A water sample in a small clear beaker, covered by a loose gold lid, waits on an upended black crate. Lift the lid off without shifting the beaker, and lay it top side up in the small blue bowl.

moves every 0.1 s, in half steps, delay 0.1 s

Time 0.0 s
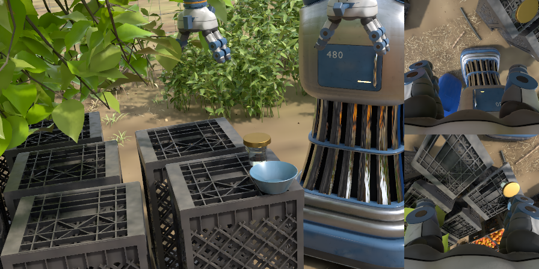C522 R494577586500600500585500447115t500428616i515570617m485570617e527470631 L581570548500600500415500553115t500572616i515429617m485429617e618458584

hold
R506506492500504500500t500505500i500495500m500495500
R517516481500512500500
R530526467500520500500t500504500i500497500m500497500
R540536458500528500500t500505502i500496501m500496501
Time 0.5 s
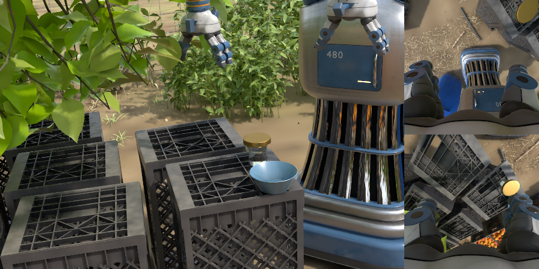C522 R497581582500600500580500440110t500433616i515566618m485566618e529472627 L581570548500600500415500553115t500572616i515429617m485429617e618458584

R546542452500532500500t500501500i500499500m500499500
R549544448500532500500t500504501i500497501m500497501
R549546446500532500500t500508502i500494502m500494502
R547546448500534500500t500498499i500502499m500502499
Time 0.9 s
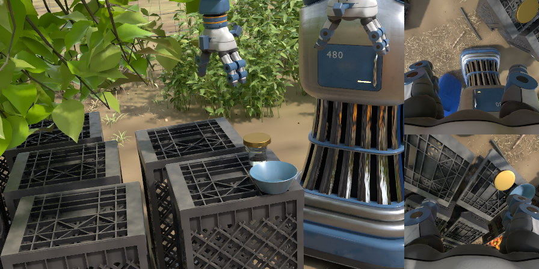C522 R508591570500600500563500422103t500437618i515563619m485563619e534479615 L581570548500600500415500553115t500572616i515429617m485429617e618458584

R547546450500534500500i500502499m500502499
R547548450498534502500
R545552450498534502500
R542556454500534500500
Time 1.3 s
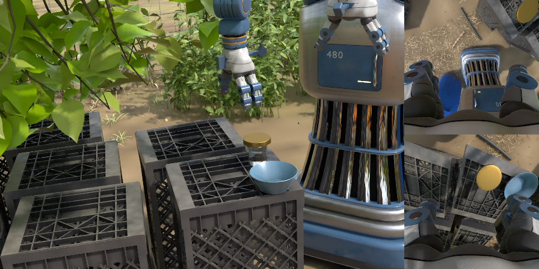C522 R518602559500600500540500408108t500434616i515565618m485565618e541488603 L581570548500600500415500553115t500572616i515429617m485429617e618458584

R538556460500532500500
R532556466498528500500
R523550475498522500500
R513540485500516500500
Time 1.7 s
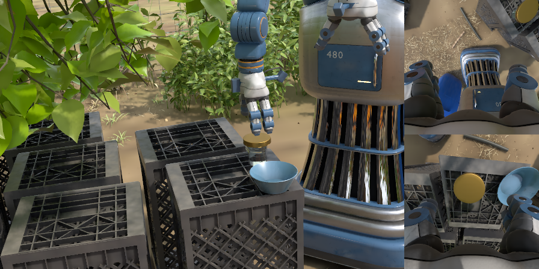C522 R525616551500600500517500402109t500434616i515565618m485565618e547500596 L581570548500600500415500553115t500572616i515429617m485429617e618458584

R506524492500510500500
hold
hold
hold
hold
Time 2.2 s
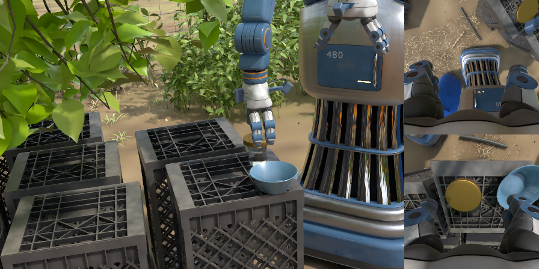C522 R526618550500600500514500401109t500434616i515565618m485565618e548503594 L581570548500600500415500553115t500572616i515429617m485429617e618458584

R502514502
R502530502
R502532502
R502526502
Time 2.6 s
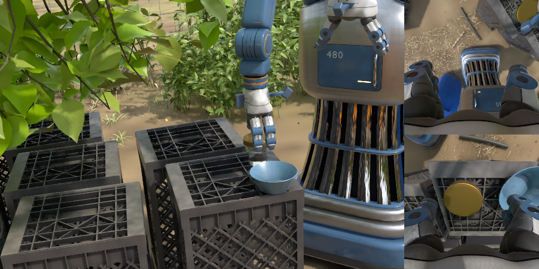C522 R526623551500600500515500401109t500434616i515565618m485565618e547507594 L581570548500600500415500553115t500572616i515429617m485429617e618458584

R502514502
R500504500
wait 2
Rt500505500i500496500m500496500
Rt500506500i500483503m500483503
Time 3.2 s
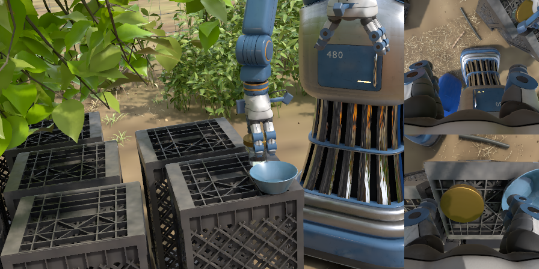C522 R526625551500600500515500401107t500434616i515564618m485564618e547509593 L581570548500600500415500553115t500572616i515429617m485429617e618458584

Ri500482503m500482503
Ri500482502m500482502
Ri500483500m500483500
Ri500483499m500483499
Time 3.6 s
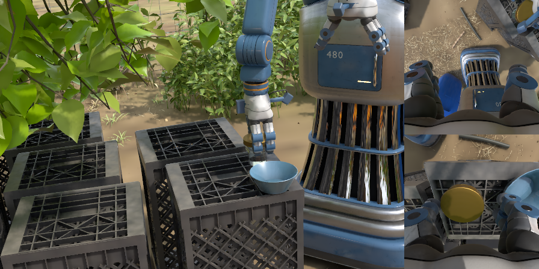C522 R526625551500600500515500401083t500439616i515545620m485545620e547509593 L581570548500600500415500553115t500572616i515429617m485429617e618458584

Ri500483498m500483498
Ri500485497m500485497
Ri500489498m500489498
hold
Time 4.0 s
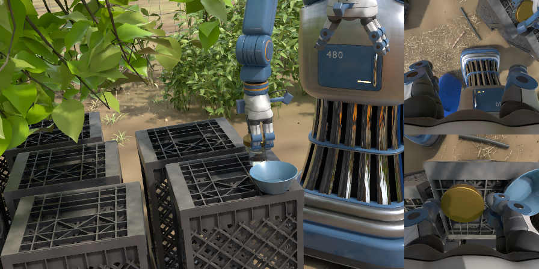C522 R526625551500600500515500401066t500440616i515528618m485528618e547509593 L581570548500600500415500553115t500572616i515429617m485429617e618458584

hold
Rt500501500m500496499
R500496500t500502499i500496498m500495498
R500486500t500503499i500496498m500494497
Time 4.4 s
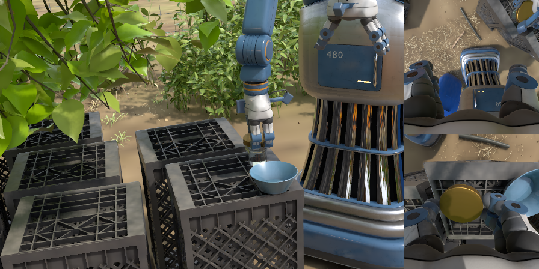C522 R526624551500600500515500401063t500439615i515524617m485524618e547509593 L581570548500600500415500553115t500572616i515429617m485429617e618458584

R500474500t500504499i500495497m500494497
R500460496498502500500t500505500
R503452486496506500500t500506502i500496499m501495498
R504460462490514500500
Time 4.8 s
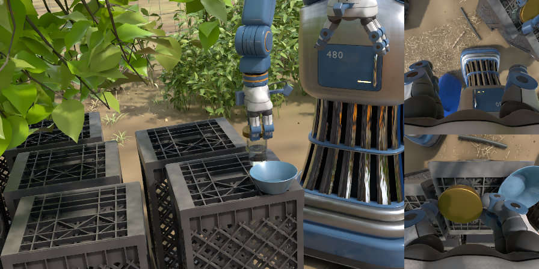C522 R526617549500600498512498401062t500439614i515523616m485523617e548502595 L581570548500600500415500553115t500572616i515429617m485429617e618458584

R507476442484520499500
R508488428480524499500e519516487
R508498422480528499500e521526487
R510504422480528501500e521534485
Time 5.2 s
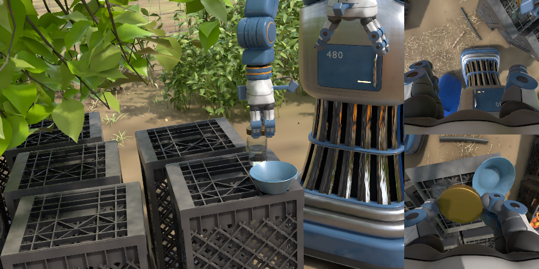C522 R528614534499599485494485401061t500439615i515523617m485523617e551505593 L581570548500600500415500553115t500572616i515429617m485429617e618458584

R508508426478526503500
R507516436480524503500
R507524446484522503500
R506526462488516503500
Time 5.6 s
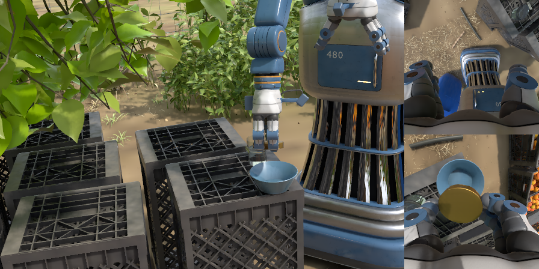C522 R530617520493596472476471407061t500439615i515523617m485523617e556515589 L581570548500600500415500553115t500572616i515429617m485429617e618458584

R503524478492510504500
R500512490
R500502498
hold
